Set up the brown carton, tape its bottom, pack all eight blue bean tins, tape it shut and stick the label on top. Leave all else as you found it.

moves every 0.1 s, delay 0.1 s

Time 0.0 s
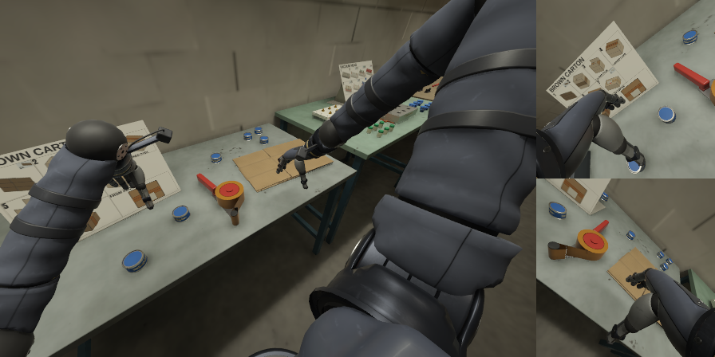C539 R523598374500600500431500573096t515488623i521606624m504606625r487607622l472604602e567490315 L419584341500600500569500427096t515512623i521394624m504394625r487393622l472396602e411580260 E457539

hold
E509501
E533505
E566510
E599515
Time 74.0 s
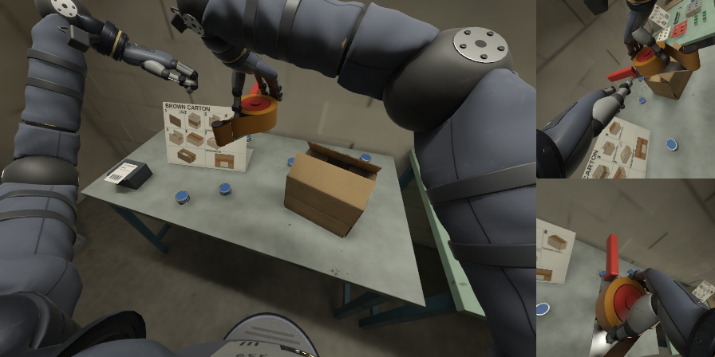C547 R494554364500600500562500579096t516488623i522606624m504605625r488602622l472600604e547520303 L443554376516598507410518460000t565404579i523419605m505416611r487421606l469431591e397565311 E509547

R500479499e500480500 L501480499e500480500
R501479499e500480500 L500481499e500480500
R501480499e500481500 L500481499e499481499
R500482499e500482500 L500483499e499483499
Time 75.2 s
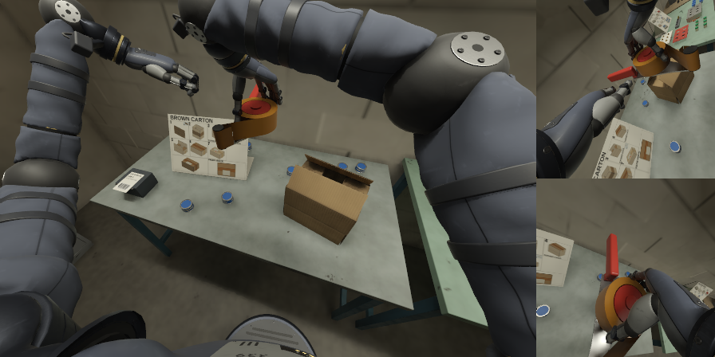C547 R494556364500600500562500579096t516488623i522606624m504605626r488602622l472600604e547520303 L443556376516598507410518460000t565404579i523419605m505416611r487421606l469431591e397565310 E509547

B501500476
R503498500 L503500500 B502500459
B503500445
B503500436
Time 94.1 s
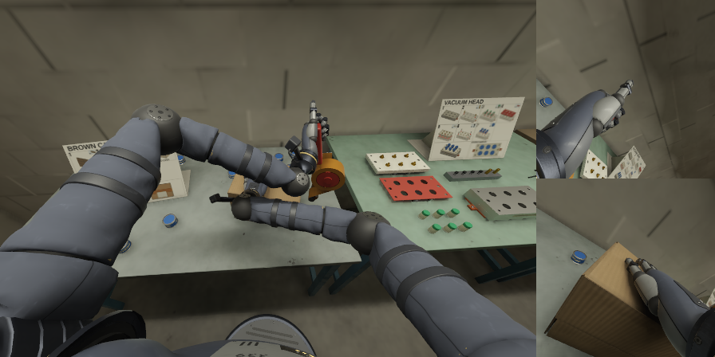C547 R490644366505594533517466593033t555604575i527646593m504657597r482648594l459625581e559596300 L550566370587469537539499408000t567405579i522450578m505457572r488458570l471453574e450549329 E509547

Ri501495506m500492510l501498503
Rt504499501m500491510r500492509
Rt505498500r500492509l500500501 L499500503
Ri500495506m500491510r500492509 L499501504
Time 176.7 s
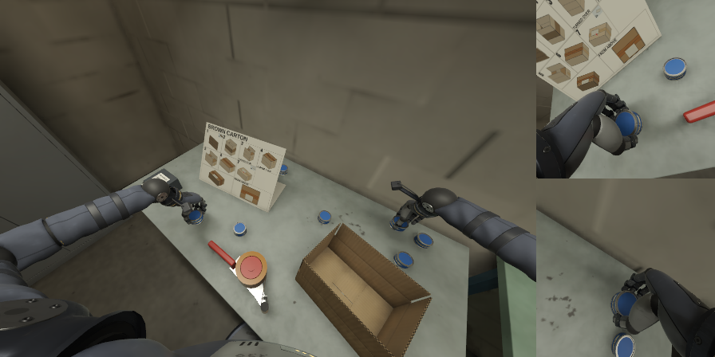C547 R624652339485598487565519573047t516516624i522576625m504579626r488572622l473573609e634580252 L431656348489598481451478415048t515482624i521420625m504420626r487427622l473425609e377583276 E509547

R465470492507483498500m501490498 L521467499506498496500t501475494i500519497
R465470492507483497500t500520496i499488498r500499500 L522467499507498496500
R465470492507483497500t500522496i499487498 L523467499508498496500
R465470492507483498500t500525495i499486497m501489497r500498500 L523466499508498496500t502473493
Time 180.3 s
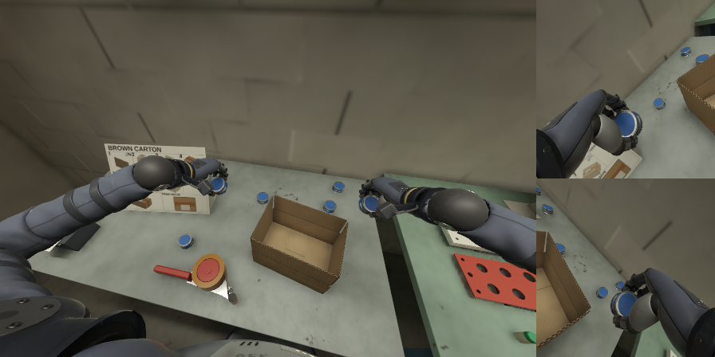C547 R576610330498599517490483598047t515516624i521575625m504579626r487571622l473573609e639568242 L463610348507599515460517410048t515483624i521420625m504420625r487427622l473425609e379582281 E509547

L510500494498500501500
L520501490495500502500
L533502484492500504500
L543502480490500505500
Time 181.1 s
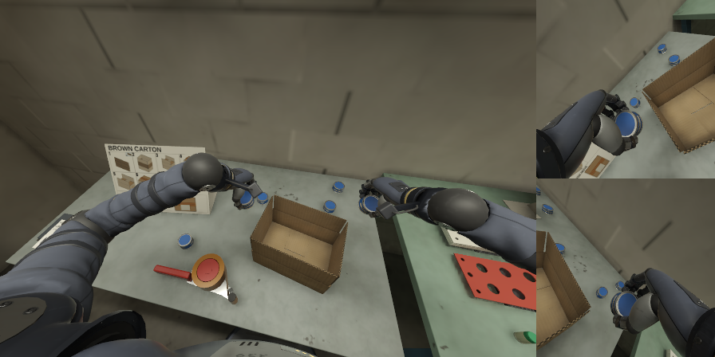C547 R576610330498599517490483598047t515516624i521575625m504579625r487571622l473573609e639568242 L487612334498600495459495409048t515483624i521420625m504420625r487427622l472425609e402595301 E509547

L545508477489500505500e545489532
L542513479490500505500e538482528
L533514483492500503500e529486519
L523511488495500502500e520489513
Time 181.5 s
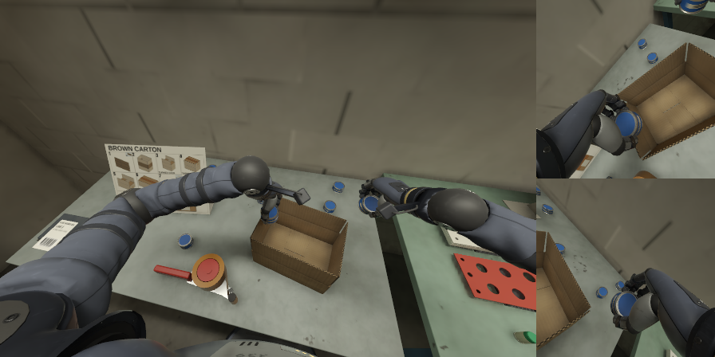C547 R576611330498599517490483598047t515516624i521575625m504579625r487571622l473573609e639569242 L506616324490597480461478411048t515483624i521420625m504420625r487427622l473425609e423593315 E509547

L511506494e510494506
L503501499499500500500e502498502
L499500499
hold
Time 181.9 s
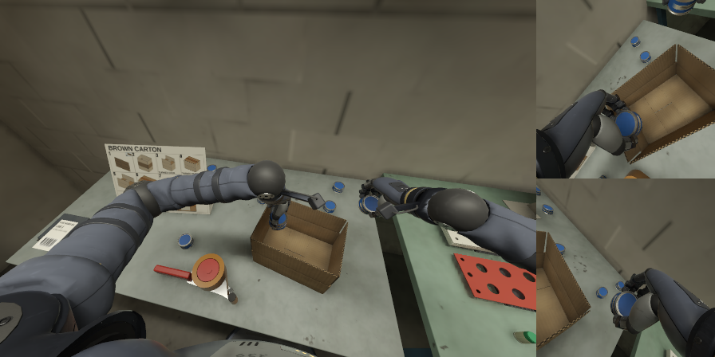C547 R576610330498599517490483598047t515516624i521575625m504579625r487571622l473573609e639568242 L510619322489597476461474412048t515483624i521420625m504420625r487427622l472425609e429590318 E509547

L500501500t502471493
L500510500
L500521500
L500534500
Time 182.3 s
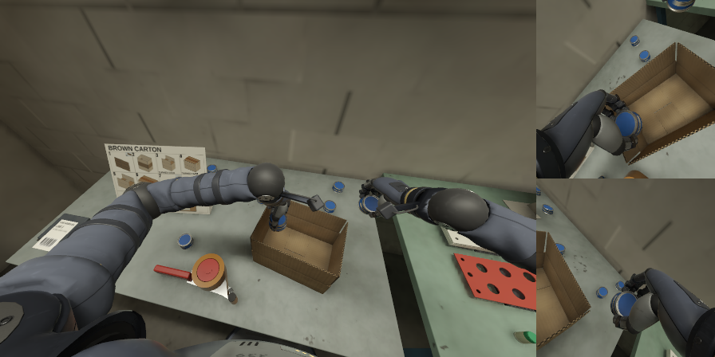C547 R576610330498599517490483598047t515516624i521575625m504579625r487571622l473573609e639568242 L510622322489597476461474412048t515483624i521420625m504420625r487427622l472425609e428591318 E509547

L500542499
L499545499
L499545500
L500545500e495514488
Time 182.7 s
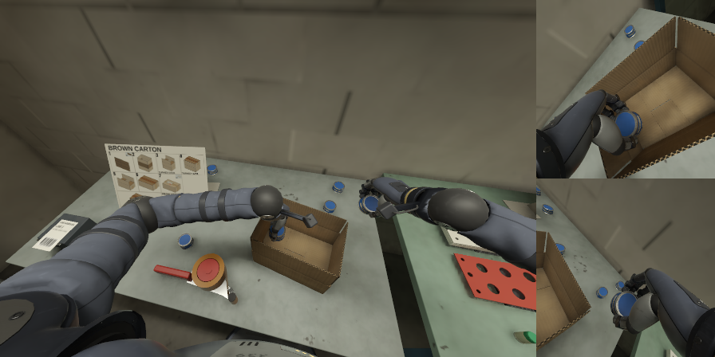C547 R576610330498599517490483598047t515516624i521575625m504579626r487571622l473573609e639568242 L510639322489596476461474412048t515483624i521420625m504420625r487427622l472425609e426598312 E509547

L500544500e497512489
L500542500e498513489
Rt500525495r501498500 L500539499e499513489
L500533499e500511491
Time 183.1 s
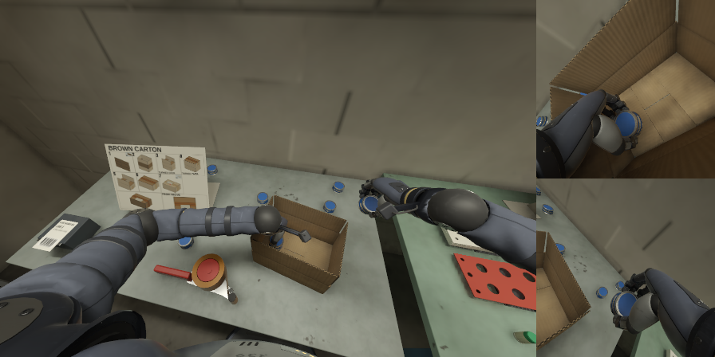C547 R576611330498599517490483598047t515516624i521575625m504579626r487571622l473573609e639568242 L510658322489596476461474412048t515483624i521420625m504420625r487427622l473425609e424604307 E509547

L500527500
L500522500
L500517500t501478496i499515498m501509498
L499510499t500492499i500505499m500503499
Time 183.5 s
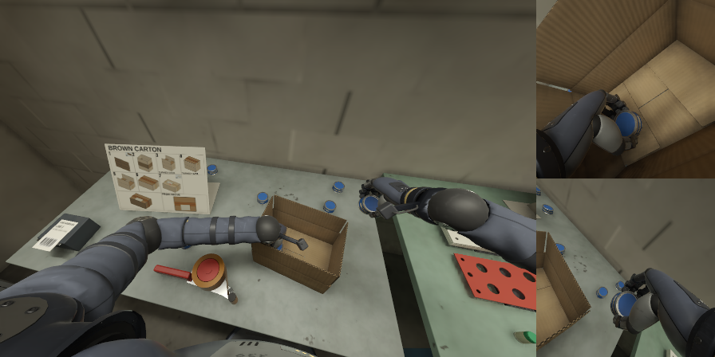C547 R576610330498599517490483598047t514515624i521575625m504579626r487572622l473573609e639568242 L510670322489596476461474412048t515483624i521420625m504420625r487427622l472425609e425608304 E509547

L500504500t500501500i500499500m500499500r500499500l500499500
L499501500t500502500i500498500m500498500r500497500l500497500
L500500500t500502500i500496500m500496500r500496500l500496500
L500499500t500503500i500496500m500495500r500495500l500495500
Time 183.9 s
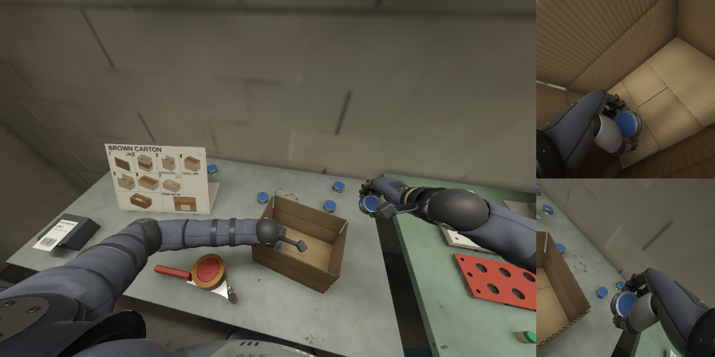C547 R576610330498599517490483598047t514515624i521575625m504579626r487572622l473573609e639568242 L510672322489597476461474412053t515486624i521418625m504419625r487425622l472423609e425609303 E509547

L500499500t500508500i500493500m500493500r500489500l500489500
Lt500507500m500497500
Lt500504500i500498500
L500498500m500501500
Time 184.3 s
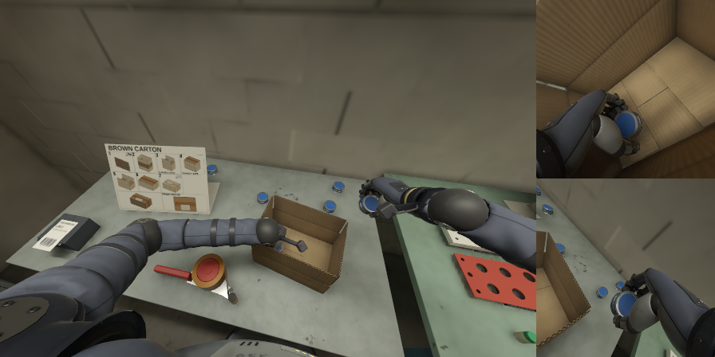C547 R576610330498599517490483598047t514515624i521575625m504579626r487572622l473573609e639568242 L510671322489597476461474412065t515493624i521413625m504413625r487415622l472412609e425609303 E509547

L500489500t500499500i499500500m500501500
L500477500i499502500
L500462500
L499451500i500501500e498483514
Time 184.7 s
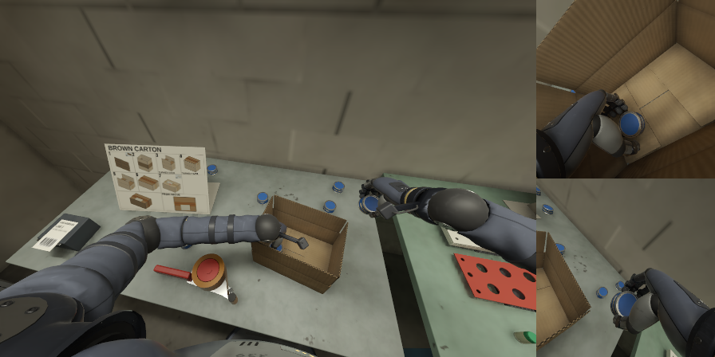C547 R576610330498599517490483598047t514515624i521575625m504579626r487572622l473573609e639568242 L510665322489597476461474412064t515493624i521413625m504414625r487414622l472411609e425608304 E509547

L500447500e500480517
L500446500e503480516
L501446500e505481516
L501446500
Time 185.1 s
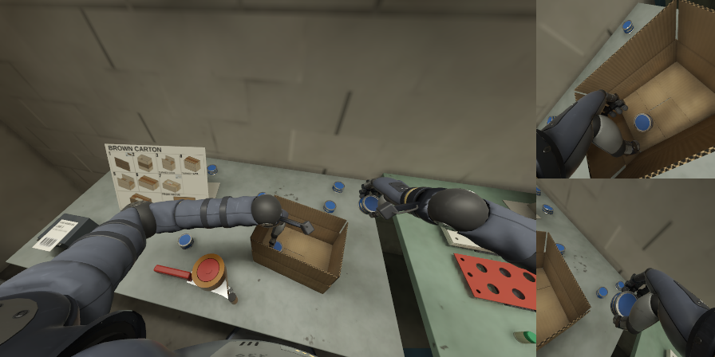C547 R576610330498599517490483598047t514515624i521575625m504579626r487572622l473573609e639569242 L510642322490597477461475412064t515492624i521414625m504414625r487414622l472411609e424600310 E509547

L500450503
L498454508t500504500i500496500m500496500r500495500l500497499
L496464517t500506500i500494500m500494500r500493500l500495498
L494476528
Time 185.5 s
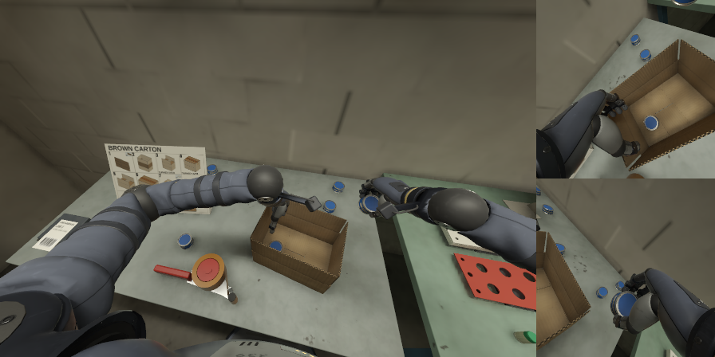C547 R576610330498599517490483598047t514515624i521575625m504579626r487572622l473573609e639568242 L510621324490597477461474412067t515494624i521412625m504412625r487411622l472410609e427592317 E509547

L491488540
R498500500 L490496548l501500500
R491499501498503500500 L489503551
R482499501495506500500 L489508550e495492502
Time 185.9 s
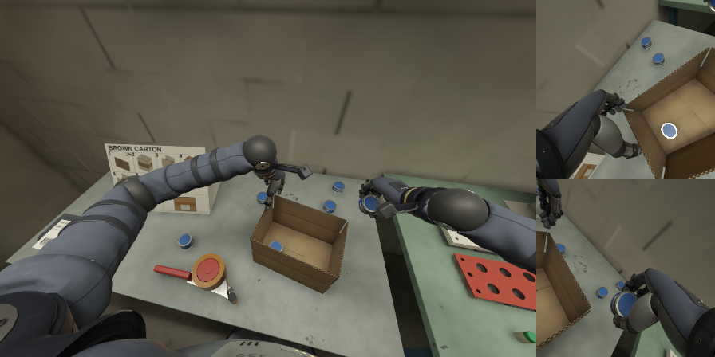C547 R576610330498599517491483598047t514515624i521575625m504579626r487572622l473573609e639569242 L506616342489596476461474412075t515498624i521408625m504408625r487407622l473407607e425586319 E509547

R470499501491510500500 L490517548
R461500499489512500500 L490525546l499500500
R456501493489513500500 L491532542
R455502485488514500500 L491536537
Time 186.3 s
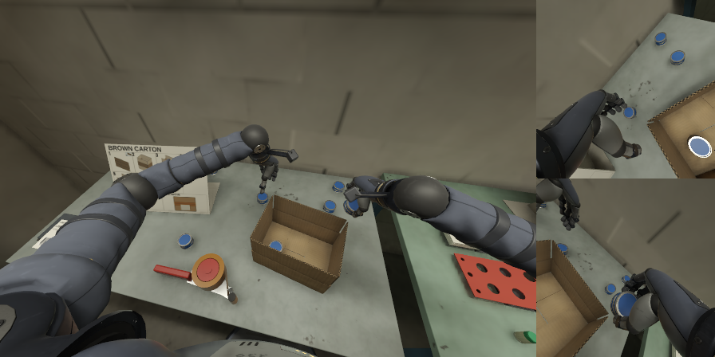C547 R562610329499600504506496600047t514515624i521575625m504579626r487572622l473573609e632576259 L502624362489596476461473412075t515498624i521408625m504408625r487407622l473407608e425585319 E509547

R456504478488514501500 L493541532
R457506474488514502500t502525495m502490498e463507544 L494543530l501500500
R458511476488514503500e465495540 L494545529
R460514481489513503500e468489536 L494545528
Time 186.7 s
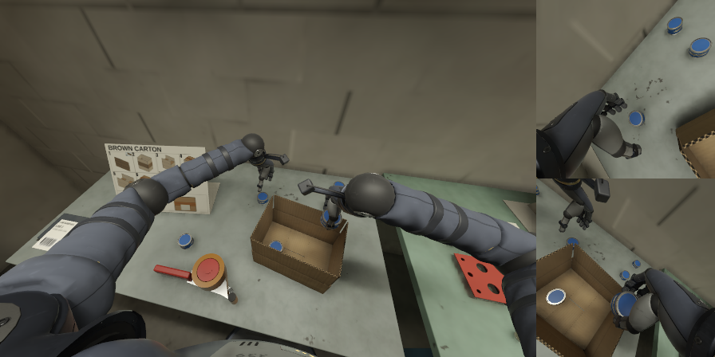C547 R543613319496599487526513595047t515515624i521575625m504579626r487572622l473573609e617582280 L499641377489596475461473412075t515498624i521408625m504408625r487407622l473407608e429589319 E509547

R467515486491511502500e473490528 L496537523
R477512491493508502500e480494518 L497527515
R488506495e490497508 L499514507
Re497499502
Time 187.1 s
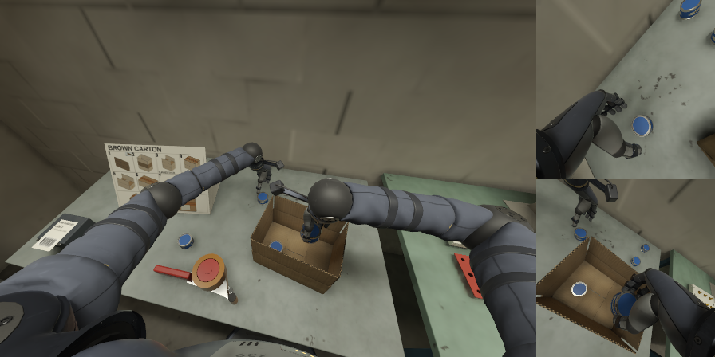C547 R530618313490597477539526588047t515515624i521575625m505579626r487572622l473573609e605579292 L497655385489596475461473412075t515498624i521408625m504408625r487407622l473407608e437592318 E509547

hold
hold
R500510500e503498499 L500504499
R500522500e503496499 L499508498
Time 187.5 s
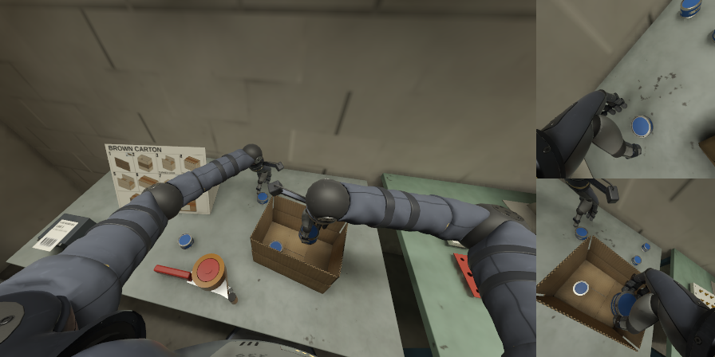C547 R530619313489597477539526588047t515515624i521575625m505579626r487572622l473573609e604579293 L497656386489597476461474412075t515498624i521408625m504408625r487407622l473407608e437592319 E509547

R501534500500501500500e503505496 L499510497
R501542499e501516492 L499510496
R500546499e500521491 L500512496
R500545499e499520491 L500513496
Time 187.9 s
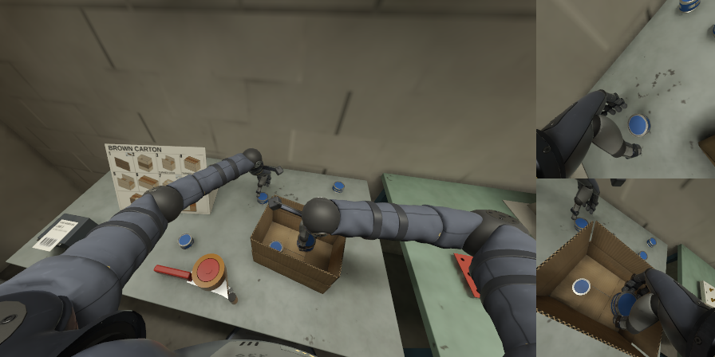C547 R530635313489597476540526588047t515515624i521575625m505579626r487572622l473573609e605581291 L497660384489597476461474412075t515498624i521408625m504408625r487407622l473407608e437594318 E509547

R500544500e498520491 L499514497
R500543500 L499513498
R500542499 L500512498
R500540499 L500511499
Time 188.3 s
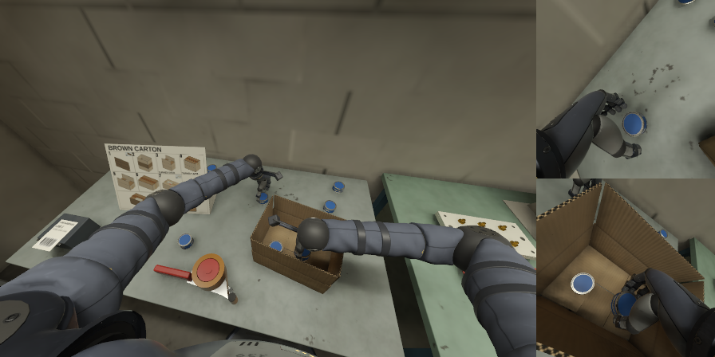C547 R530654313489597476540526588047t515515624i521575625m505579626r487572622l473573609e604590287 L496666383489597476461474412075t515498624i521408625m504408625r487407622l473407608e438596316 E509547

R500533500 L500511500
R500527500 L500511500
R500521500 L500512500
R500517500t501519497i499489498m500492498 L500511500t500496500i500504500m500504500r500503500l499507502
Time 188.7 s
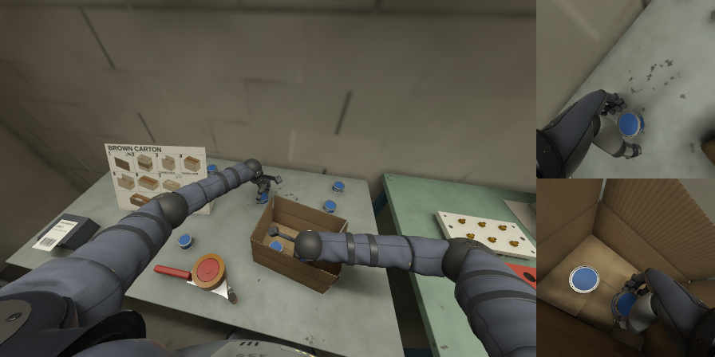C547 R530668313489597476540526588047t515515624i521575625m505579626r487572622l473573609e602596284 L496671383489597476461474412075t515498624i521408625m504408625r487407622l473407608e439598315 E509547

R500510500t500506499i500496499m500497499r500499500 L500507500t500488500i500512500m500512500r500511500l499516502
R500504499t500499500i500501500m500501500r500501500l500501500 Li500512500m500512500r500511500l500515501
Rt500498500i500502500m500502500r500503500l500503500 Lt500489500i500512500m500512500r500511500
Rt500497500i500504500m500504500r500504500l500504500 Lt500490500i500505500m500505500r500510500
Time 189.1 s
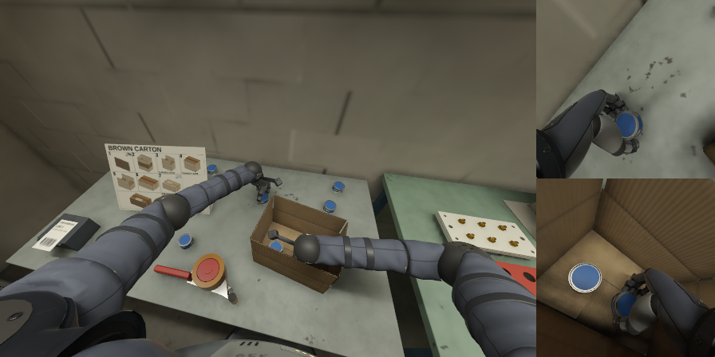C547 R530671313489597477540526588050t515513624i522576625m504580625r487572622l473574609e602599283 L496673383489597476461474412054t515488624i521419625m504419625r487417622l473423609e441599315 E509547

Rt500497500i500504500m500504500r500505500l500505500 L500499500t500502500i501500500m500501500r500506500
R500499500t500493500i500508500m500507500r500513500l500510500 Lt501486498i500507499m500503499r500504500
Rt500495500m500503500 Lt503470493i500516497m500508498
Rt500498500 Lt504458487i499523495m500512497
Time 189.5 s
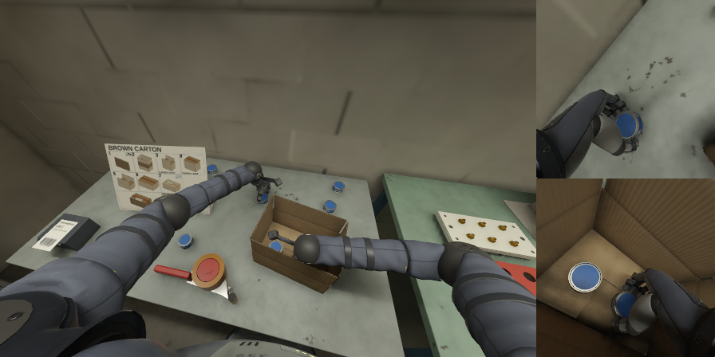C547 R530671313489597476540526588062t515508624i522583625m504586626r487582622l473583609e602599283 L496673383489597476461474412050t515486624i521421625m504421625r487425622l473424609e441599315 E509547

R500498500r500502499 Lt503461488
R500489500 Lt503460487i499527494m501516496r500504500l500503500
R500477500
R500464500 Lt503463489i499525495
